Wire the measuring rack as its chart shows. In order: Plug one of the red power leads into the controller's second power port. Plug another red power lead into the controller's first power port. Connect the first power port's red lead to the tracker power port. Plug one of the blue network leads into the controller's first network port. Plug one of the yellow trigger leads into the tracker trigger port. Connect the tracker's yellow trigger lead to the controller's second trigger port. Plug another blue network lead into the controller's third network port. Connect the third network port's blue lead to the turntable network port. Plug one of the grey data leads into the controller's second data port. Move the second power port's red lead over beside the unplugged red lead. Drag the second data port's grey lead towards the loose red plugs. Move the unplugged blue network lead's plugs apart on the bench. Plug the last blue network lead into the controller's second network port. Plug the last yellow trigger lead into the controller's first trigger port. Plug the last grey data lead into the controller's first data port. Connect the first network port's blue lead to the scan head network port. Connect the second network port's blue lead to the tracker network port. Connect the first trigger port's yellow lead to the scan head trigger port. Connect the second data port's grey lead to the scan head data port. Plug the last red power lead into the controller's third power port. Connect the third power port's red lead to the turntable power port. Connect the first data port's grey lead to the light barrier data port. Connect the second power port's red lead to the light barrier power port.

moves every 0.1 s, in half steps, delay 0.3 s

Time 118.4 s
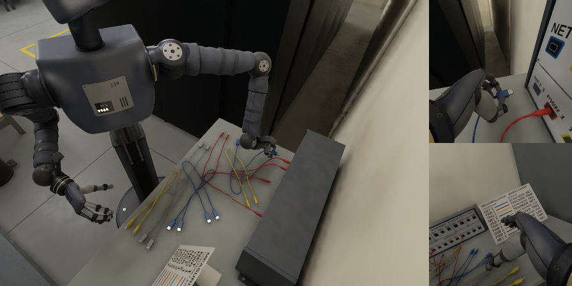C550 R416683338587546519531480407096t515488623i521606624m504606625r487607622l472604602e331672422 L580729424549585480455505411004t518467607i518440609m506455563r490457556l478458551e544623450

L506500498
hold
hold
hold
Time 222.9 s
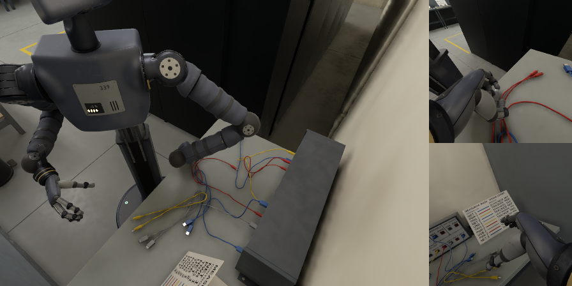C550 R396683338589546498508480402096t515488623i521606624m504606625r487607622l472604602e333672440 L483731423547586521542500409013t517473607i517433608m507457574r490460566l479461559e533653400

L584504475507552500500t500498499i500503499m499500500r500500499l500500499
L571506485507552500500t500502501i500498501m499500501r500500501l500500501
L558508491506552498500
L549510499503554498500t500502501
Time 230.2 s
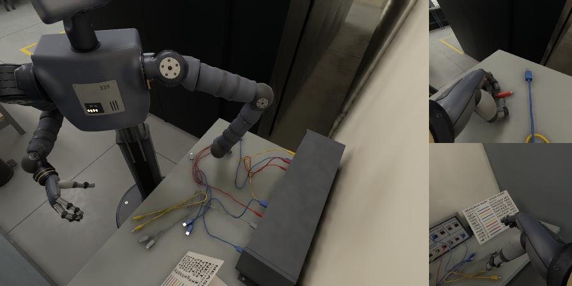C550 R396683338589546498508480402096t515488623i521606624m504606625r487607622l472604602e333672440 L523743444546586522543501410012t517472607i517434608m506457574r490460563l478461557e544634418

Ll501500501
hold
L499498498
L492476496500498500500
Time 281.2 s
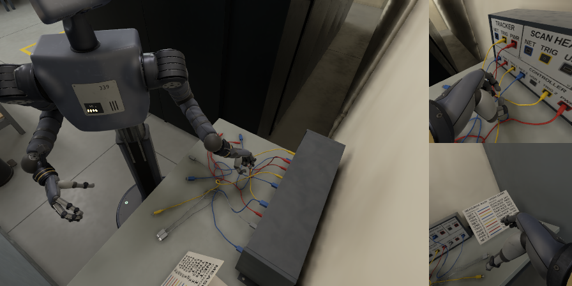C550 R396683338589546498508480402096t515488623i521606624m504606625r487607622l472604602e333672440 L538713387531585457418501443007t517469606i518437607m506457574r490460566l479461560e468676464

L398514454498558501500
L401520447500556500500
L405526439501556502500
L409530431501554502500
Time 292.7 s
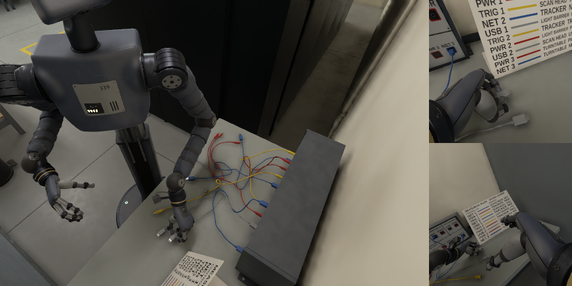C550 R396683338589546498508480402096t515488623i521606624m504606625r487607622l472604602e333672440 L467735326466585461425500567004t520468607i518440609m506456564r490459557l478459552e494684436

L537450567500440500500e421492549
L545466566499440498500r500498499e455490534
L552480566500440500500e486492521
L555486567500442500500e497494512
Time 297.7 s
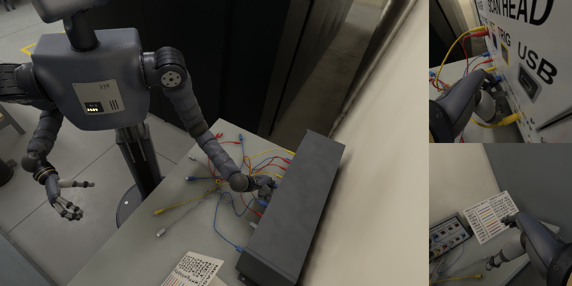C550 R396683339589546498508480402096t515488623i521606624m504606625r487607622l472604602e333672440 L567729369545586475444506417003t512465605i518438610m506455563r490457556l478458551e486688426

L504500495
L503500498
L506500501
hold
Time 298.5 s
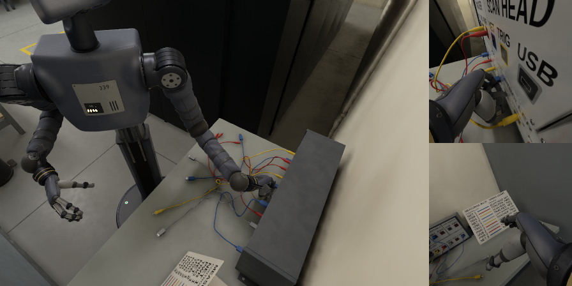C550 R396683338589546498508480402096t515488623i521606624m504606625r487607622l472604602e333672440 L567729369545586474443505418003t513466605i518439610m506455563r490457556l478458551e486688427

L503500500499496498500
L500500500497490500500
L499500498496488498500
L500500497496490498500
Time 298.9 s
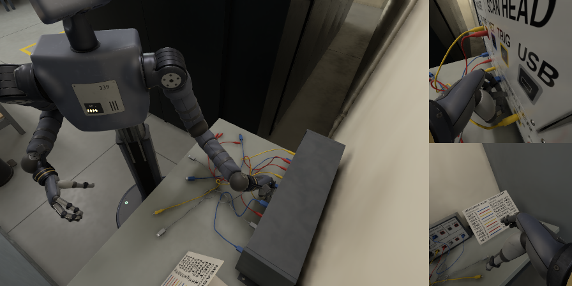C550 R396683338589546498508480402096t515488623i521606624m504606625r487607622l472604602e333672440 L567729369545586474443505418003t513466605i518439610m506455563r490457556l478458551e486688427

L500500497
hold
Lt506478485
hold
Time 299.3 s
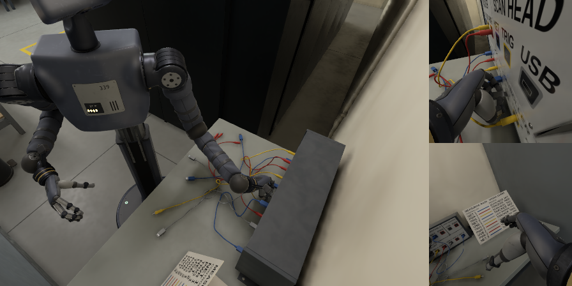C550 R396683338589546498508480402096t515488623i521606624m504606625r487607622l472604602e333672440 L567729369548584476450504414003t515466606i518439610m506455563r490457556l478458551e484689425

hold
Lt505477485i506526480
hold
hold
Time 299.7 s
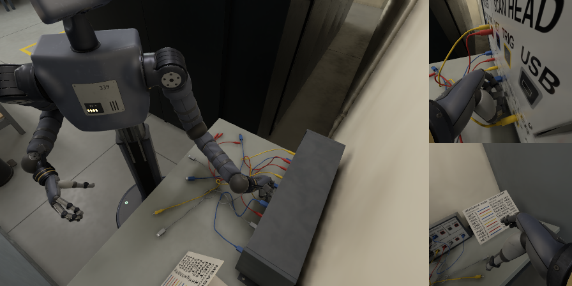C550 R396683338589546498508480402096t515488623i521606624m504606625r487607622l472604602e333672440 L567729369548584476450503414003t515466606i518440610m506455563r490457556l478458551e484689424

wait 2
L504500495
L505500494
L507500492
hold
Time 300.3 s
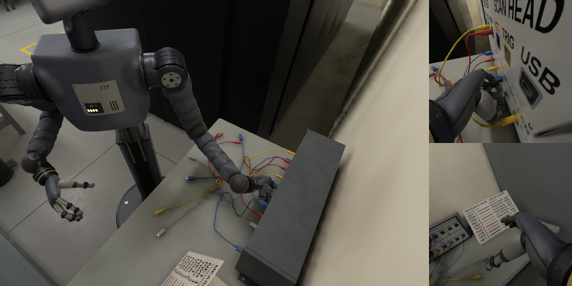C550 R396683338589546498508480402096t515488623i521606624m504606625r487607622l472604602e333672440 L567729369548584476450503414003t515466606i518440610m506455563r490457556l478458551e484689424

L507500492
hold
hold
L506500491499498498500
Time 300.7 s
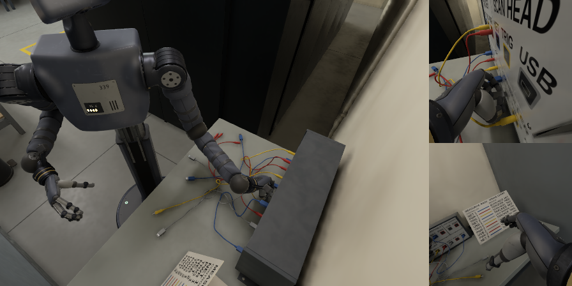C550 R396683339589546498508480402096t515488623i521606624m504606625r487607622l472604602e333672440 L567729369548585476450503414003t515466606i518439610m506455563r490457556l478458551e485689424

L506500488499496498500
L508500487499496498500
L510500483499496498500
L511500482
L513500480
hold
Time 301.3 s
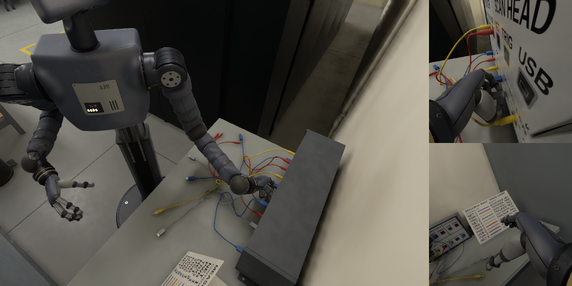C550 R396683339589546498508480402096t515488623i521606624m504606625r487607622l472604602e333672440 L567729369549584477452504412003t515466606i518439610m506455563r490457556l478458551e484689422

hold
hold
hold
L509500486
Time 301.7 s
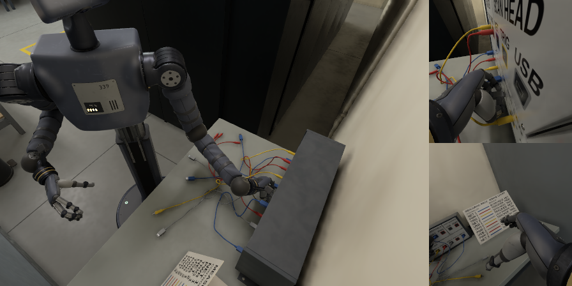C550 R396683339589546498508480402096t515488623i521606624m504606625r487607622l472604602e333672440 L567729368549584478454503411003t514465605i518438610m506455563r490457556l478458551e485689421

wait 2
L508500484
L507500482
L508498484
hold
L510500483
L508500481
L510500480
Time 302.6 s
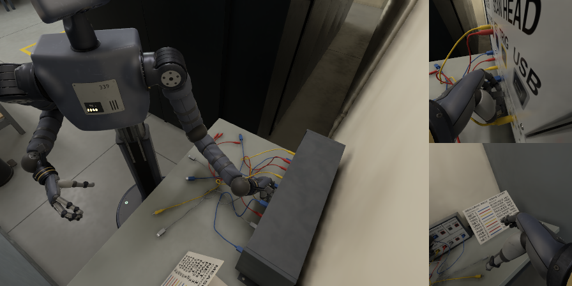C550 R396683339589546498508480402096t515488623i521606624m504606625r487607622l472604602e333672440 L568729368549584478454504411003t514465605i518438610m506455563r490457556l478458551e485689420

hold
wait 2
L506498491t507480488i506526482m500500501r500501501
L501498502502500499500t505489495i503516490m500501505r500502503l501502502
L500498503t504503500i501500496m500499507r500501505l500501504
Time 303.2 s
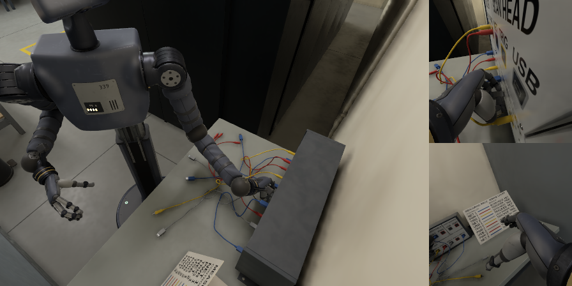C550 R396683339589546498508480402096t515488623i521606624m504606625r487607622l472604602e333672440 L568729368550584478454504411003t514465605i518438610m506455563r490457556l478458551e485689420

Lt503508502i500494498m500501509r500502506l500502505
Lt503510503i500493498m500502505r500501505l500501504
Lt501507501i499494500m500501504l500500502
Lt500502500i499498500r500500502l501500502
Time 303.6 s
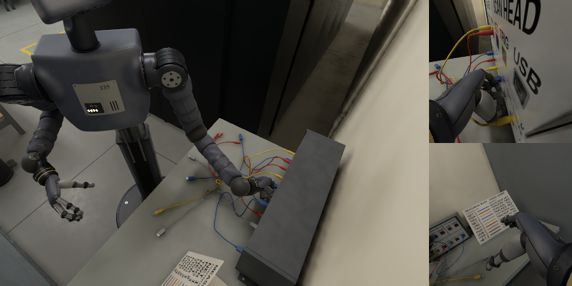C550 R396683338589546498508480402096t515488623i521606624m504606625r487607622l472604602e333672440 L567729368550584479454504411004t515466605i518438609m506456567r490458558l479460553e484689421

Lr500500502
Li500501500r500500502l500500502
Lr500500502l500500502
hold
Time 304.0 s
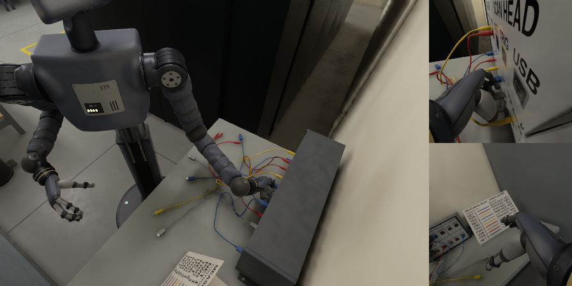C550 R396683338589546498508480402096t515488623i521606624m504606625r487607622l472604602e333672440 L567729368550584478454505411015t518475607i517432607m506457573r490459563l478460557e485689421

L498500501500502500500
L489504508498506501500
L478508514497510502500
L472510519494510502500t500500499
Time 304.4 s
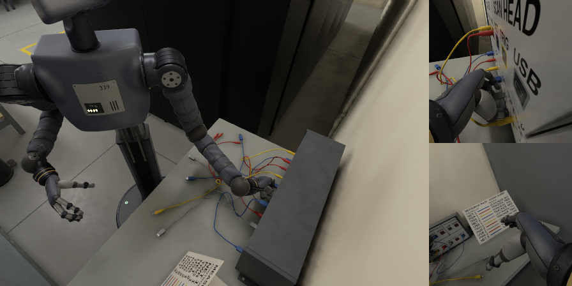C550 R396683338589546498508480402096t515488623i521606624m504606625r487607622l472604602e333672440 L568729368550584478454505411014t517474607i517432607m506457574r490459566l478461560e485689421

L473508518494510502500
L484504512498508501500
hold
L502502499500500500500
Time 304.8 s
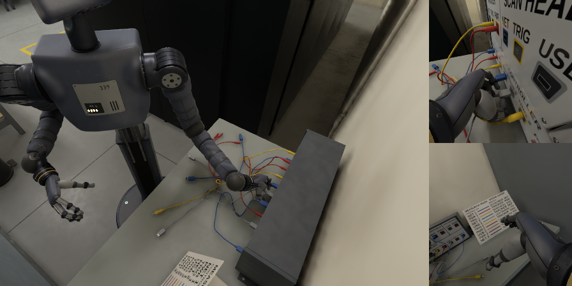C550 R396683338589546498508480402096t515488623i521606624m504606625r487607622l472604602e333672440 L563730371547584473448501415014t518474606i517432607m506457574r490459566l478461560e481689427

hold
hold
hold
hold
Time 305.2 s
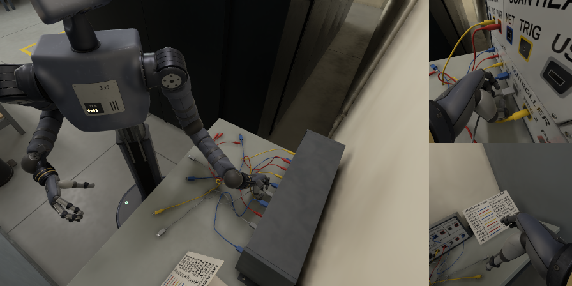C550 R396683338589546498508480402096t515488623i521606624m504606625r487607622l472604602e333672440 L562731372546584471446501416014t518474606i517432607m506457574r490459566l478461560e480689430

hold
hold
hold
hold
L502500499
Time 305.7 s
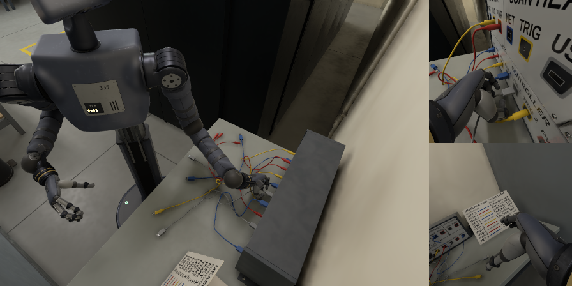C550 R396683338589546498508480402096t515488623i521606624m504606625r487607622l472604602e333672440 L562731372546584471446501416014t518474606i517432607m506457574r490459566l478461560e480689430

L502500496t500496500i501504500
Lt500495500i501505500
L502500499
Li500505500
Lt500498500i500505500
Li500505500
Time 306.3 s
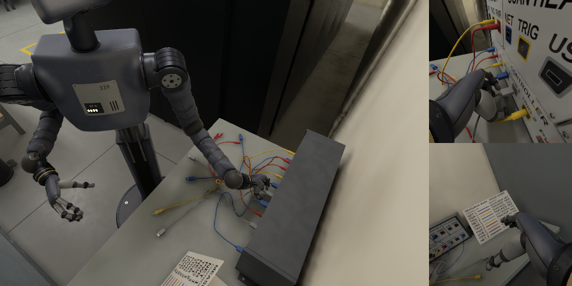C550 R396683338589546498508480402096t515488623i521606624m504606625r487607622l472604602e333672440 L562731371546584471446501416010t518471606i518435608m506457574r490459566l478461560e480689430

Lt500497500i501505500
Lt500501500i500501500
Lt501493497i502507496m500500499r500500499l500500499
Lt502485492i503514491m500500497r500500497l501500497
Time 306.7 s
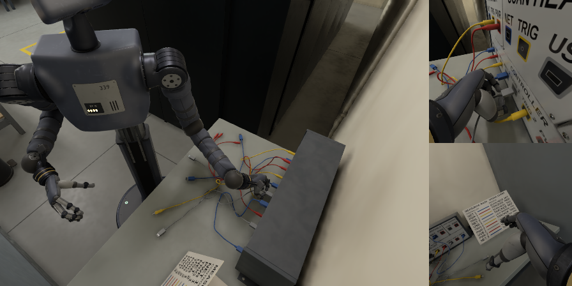C550 R396683338589546498508480402096t515488623i521606624m504606625r487607622l472604602e333672440 L562731371546584471446501416004t518468606i518441608m506457574r490459566l478461560e480689430

Lt502479487i504519486
L503500498t502479488m500500497r500500497
L508500497t503479487m500500497r500500497l501500498
L511500494t503477485i505521484m500500497l500500498
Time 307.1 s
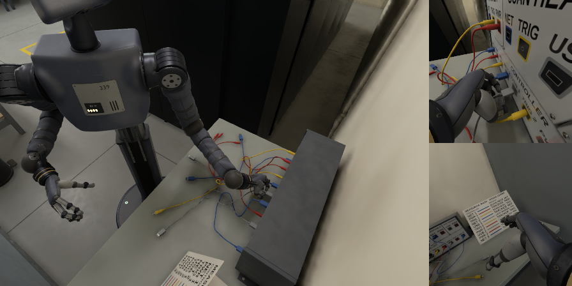C550 R396683338589546498508480402096t515488623i521606624m504606625r487607622l472604602e333672440 L562731371546584471446501416004t518468606i519441608m506457573r490459566l478461559e480689430

L514498492t503477484i505522484m500500497r500500497l500500498
L514498489m500500497r500500497l500500498
L518498487m500500497l500499498
L519498486m500500497r500499497l500499498
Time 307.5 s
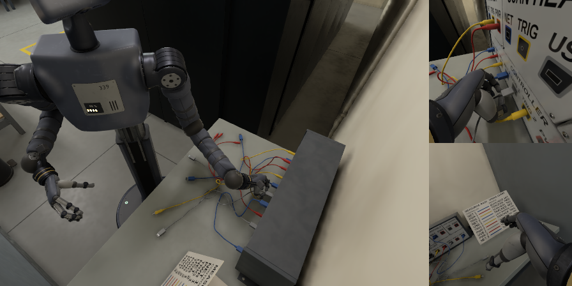C550 R396683338589546498508480402096t515488623i521606624m504606625r487607622l472604602e333672440 L562731371546584471446501416003t517467607i518441608m506456569r490460561l479461555e480689429

L519498488e518498494
L519498488
L521498484m500499499r499499499l500499499
hold
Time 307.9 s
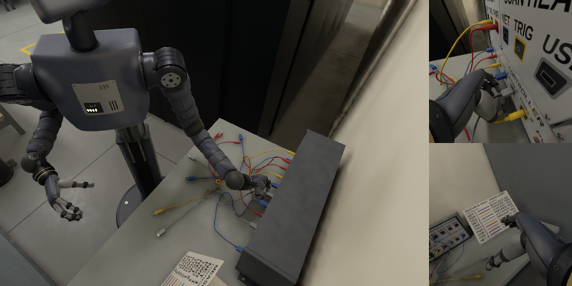C550 R396683339589546498508480402096t515488623i521606624m504606625r487607622l472604602e333672440 L563731371546584472446501416003t517467607i518441609m506456565r490459558l479460553e481689428

hold
L505498496t504483490i504519488r500499499
L494498505500500500500t501494497i501507497r501500500
L492500506t500501500i500499500
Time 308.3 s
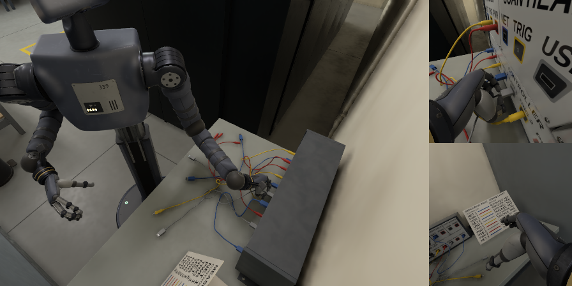C550 R396683339589546498508480402096t515488623i521606624m504606625r487607622l472604602e333672440 L563731371546584472447501415003t515466606i518440609m506456563r490458557l478459552e483689428

L492498503503500500500t499502500i500497500r500501500
Lt499504500i499496500
L497498502500500500500t499506500i499493500m500501502r499500502l500501501
Lt500506501i499493499m500501506r500502503l500500503
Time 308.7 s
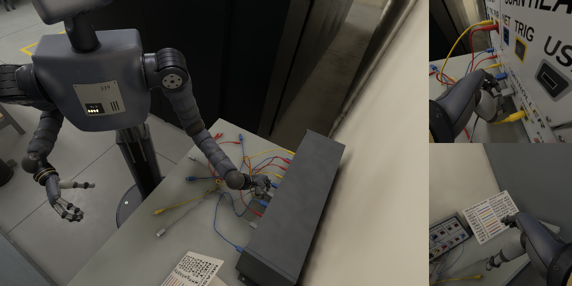C550 R397683338589546498508480402096t515488623i521606624m504606625r487607622l472604602e333672440 L563731371546584472447501415003t516466607i518440609m506455563r491458556l478459551e481689429

Lt501504500r500501506l500501504
L502502499t502502500i500498499m500500506r500501504l500501502
L497494502m500500505r500500503l501502504
L482470513500498500500m500500504r500500502l501501504
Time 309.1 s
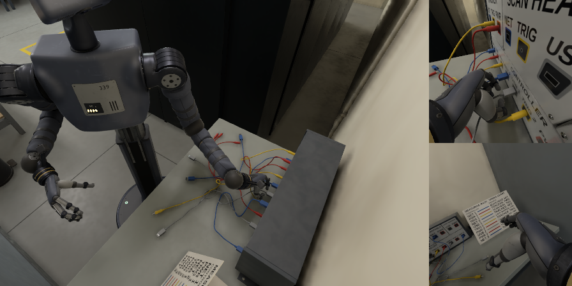C550 R396683338589546498508480402096t515488623i521606624m504606625r487607622l472604602e333672440 L562730372546584472447501416012t515472607i517433609m506456566r490459558l478459553e481689430

L467454530500490500500m500500503r500500502
L455466556500470500500r500500502
L447484577500452500500r500500502l500500501
L442496586500444500500e446504501
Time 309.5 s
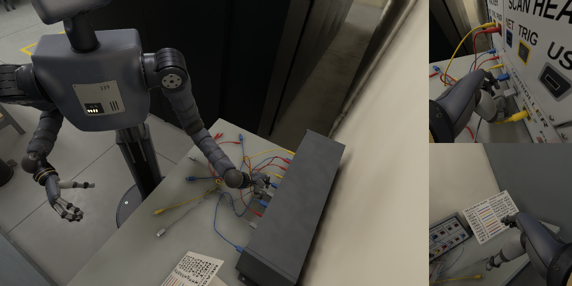C550 R396683338589546498508480402096t515488623i521606624m504606625r487607622l472604602e333672440 L561728373546584473447501415015t517474607i517431608m506457573r490460563l479461557e480689431

L441498589500442500500
L444498589501442502500e456500501
L449500588501442502500e472498506
L459502583500442500500e485498504
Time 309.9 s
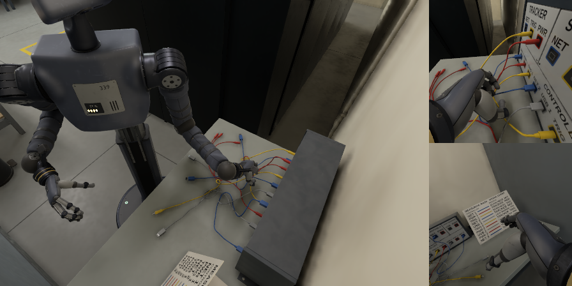C550 R396683338589546498508480402096t515488623i521606624m504606625r487607622l472604602e333672440 L552723386551584484469501405015t517474607i517431608m506457574r490460565l479461559e469690433

L475506576500442500500
L493510568500442503500e489508451
L504514559500442503500e494510422
L509514556501442502500e507508415
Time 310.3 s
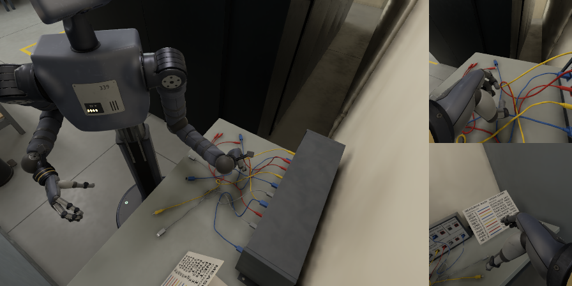C550 R396683338589546498508480402096t515488623i521606624m504606625r487607622l472604602e333672440 L540723405553585506511500401015t517474607i517431608m506457574r490460566l479461559e462689434

L510514557501442502500e523504418
L511516559500442503500e537500422
L513516558498442501500e551496432
L514514559500442500500e564492442
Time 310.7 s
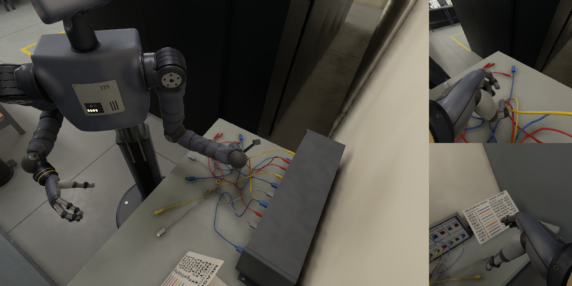C550 R396683338589546498508480402096t515488623i521606624m504606625r487607622l472604602e333672440 L538725420545585527552500414015t517474607i517431608m506457574r490460566l479461559e461691420

L514514559500444500500e574488455
L513514558498444501500e580482467
L512512553498448501500e584478475
L510508543500458500500e572478479
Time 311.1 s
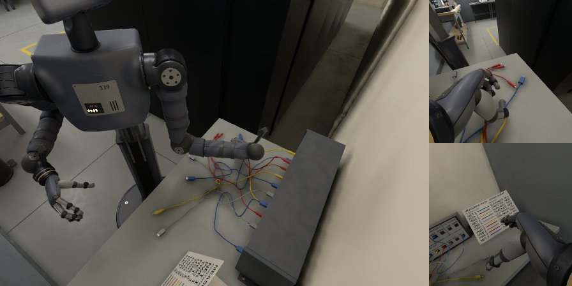C550 R396683338589546498508480402096t515488623i521606624m504606625r487607622l472604602e333672440 L541729436526586544586500449015t517474607i517431608m506457574r490460566l479461559e472690406

L507506530500470500500e554482485
L505504516500484500500e533486488
L502500509500494500500e517492490
L500498503500498500500
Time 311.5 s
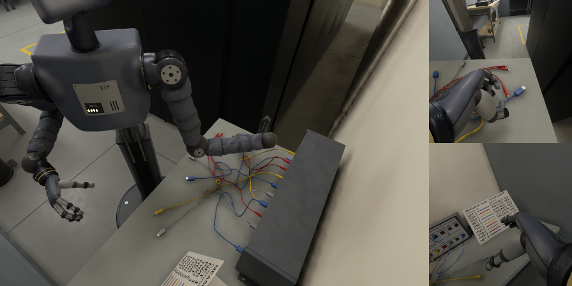C550 R396683338589546498508480402096t515488623i521606624m504606625r487607622l472604602e333672440 L543731447507587549599501485015t517474607i517431608m506457574r490460566l479461559e488686400

hold
hold
L500502503500498500500
L499510516494492499500e516494501
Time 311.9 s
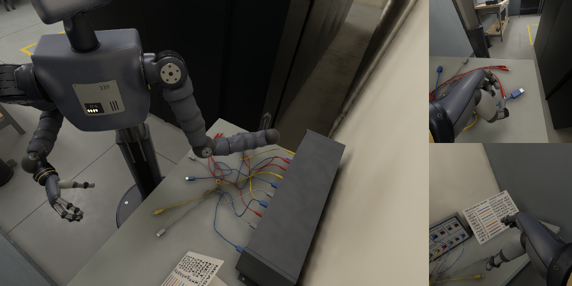C550 R396683338589546498508480402096t515488623i521606624m504606625r487607622l472604602e333672440 L543732449503587550600501492015t517474607i517431608m506457574r490460566l479461559e493684398

L499520528490486500500e533486500
L498526537487480500500e546482508
L498530541484478499500e549480519
L498528537486482498500e544482519
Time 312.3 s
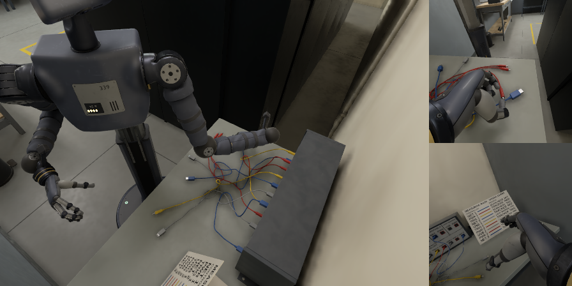C550 R396683338589546498508480402096t515488623i521606624m504606625r487607622l472604602e333672440 L543733451502587548600501495015t517474607i517431608m506457574r490460566l479461559e495683398

L498526527489488498500e535484514
L498524517494494499500e521492512
L499520508
L498512504
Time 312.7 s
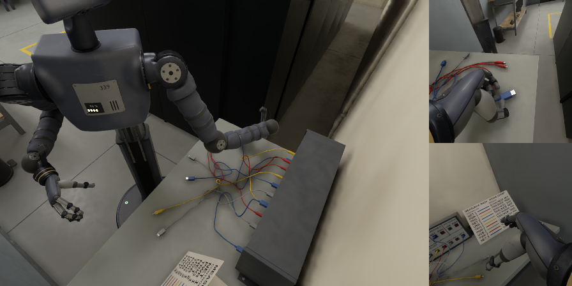C550 R396683338589546498508480402096t515488623i521606624m504606625r487607622l472604602e333672440 L542740459496592538599500511015t517474607i517431608m506457574r490460566l479461559e505679401

hold
hold
Lt500496500i500504500
Lt500495500i500505500
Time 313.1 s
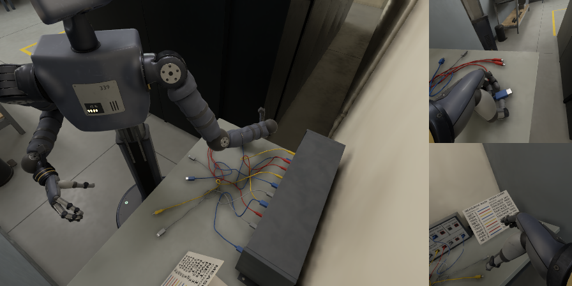C550 R396683338589546498508480402096t515488623i521606624m504606625r487607622l472604602e333672440 L542744461495593536599500512015t517474607i517431608m506457574r490460566l479461559e507678403

Li501505500
Li501505500
Li501505500
Lt500499500i500505500
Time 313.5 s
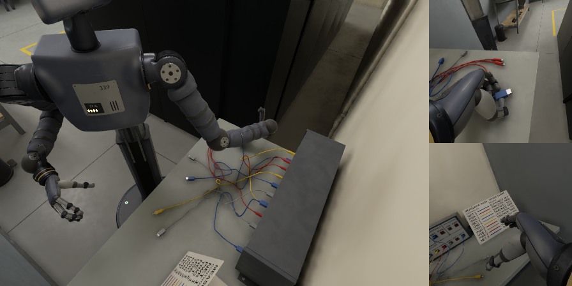C550 R396683338589546498508480402096t515488623i521606624m504606625r487607622l472604602e333672440 L542744461495593537599500512009t517471607i517435608m506457574r490460566l479461559e507678403

Li500501500
Lt501492496i501508496m500500499r500499499l500500499
Lt502483490i503516489m500500497r500500497l501500497
Lt503477486i505521485
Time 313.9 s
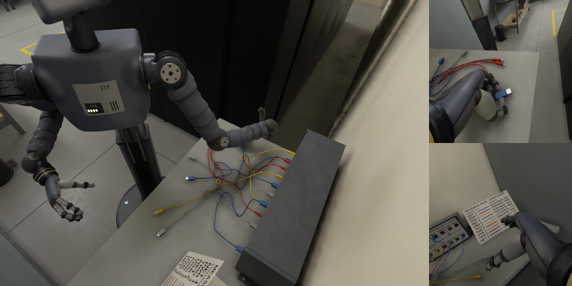C550 R396683338589546498508480402096t515488623i521606624m504606625r487607622l472604602e333672440 L542744461495593537599500512006t517469607i518440608m506457574r490460566l479461559e507678403

Lm500500497r500500497
Lt503476486i503523484m500500497r500500497l501500498
Lm500500497l501500498
Li505524483m500500497r500500497l500500498
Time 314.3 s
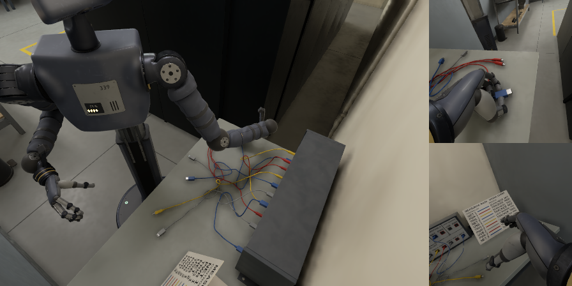C550 R396683338589546498508480402096t515488623i521606624m504606625r487607622l472604602e333672440 L542744461495593537599500512004t517468606i520440608m507457572r490460563l479461557e507678403

Lt504476484m500500497l500500498
L500496500m500500497r500499497l500500498
L504470495500506500500
L506442488502514499500t503476484m500500497l500499498e497488450
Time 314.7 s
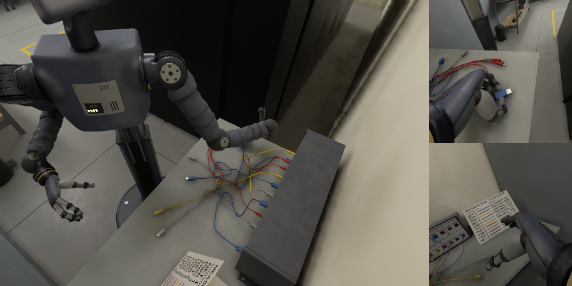C550 R396683338589546498508480402096t515488623i521606624m504606625r487607622l472604602e333672440 L542743461495593537599500512004t517467607i519440609m507457568r490460560l479461554e507678403

L510428473503532500500e493478418
L513426458503548500500m500499498r499499499e481474402
L519426451503556500500e460484410
L520424453504558499500m500499499r500499499l500499499
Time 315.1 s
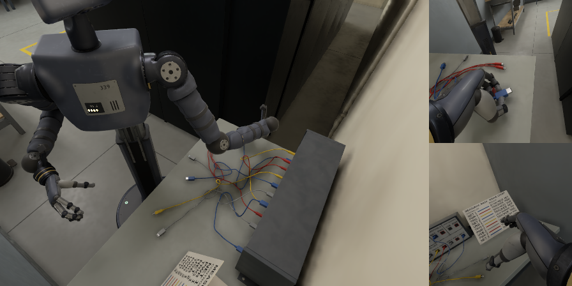C550 R396683339589546498508480402096t515488623i521606624m504606625r487607622l472604602e333672440 L543735460499593537600499505004t518467607i519440609m507457564r490459557l479460552e507678398

L521426454504558499500
L521426454504558499500
L521426454504558499500r499499499l500499500
L521428454504558499500
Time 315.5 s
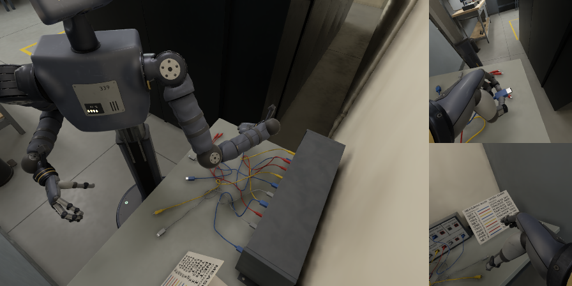C550 R396683338589546498508480402096t515488623i521606624m504606625r487607622l472604602e333672440 L547719449515592536593499464004t518467607i519440609m507455563r490458556l478459551e499674379

L520438450503558498500
L518450447503558498500e433516500
L514466442503558498500e425538536
L512484436503558498500e423550565
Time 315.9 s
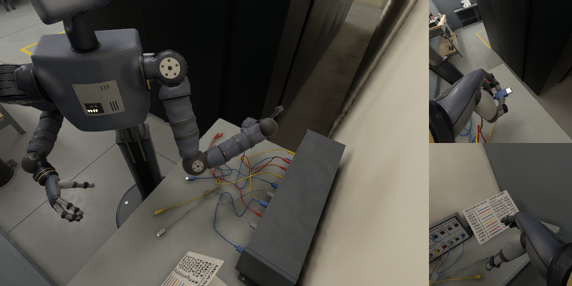C550 R396683338589546498508480402096t515488623i521606624m504606625r487607622l472604602e333672440 L552703439530591529569500428004t518467607i519440609m507455562r490457556l478458551e487674371

L510498430503558498500e429548578
L508506427503558498500e436542588
L507512425500558497500e450536597
L508512424500558497500e468532604
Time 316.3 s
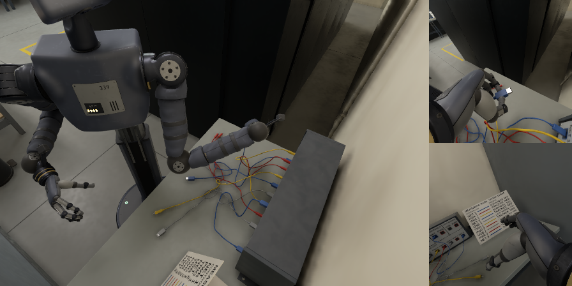C550 R396683338589546498508480402096t515488623i521606624m504606625r487607622l472604602e333672440 L556697425541590515533501405004t518467607i519440609m507455562r489457556l478458551e472680377

L508512424500558497500e486526608
L509512426500558497500e501518612
L509512426500558497500e518510614
L512510429499554498500e536504608
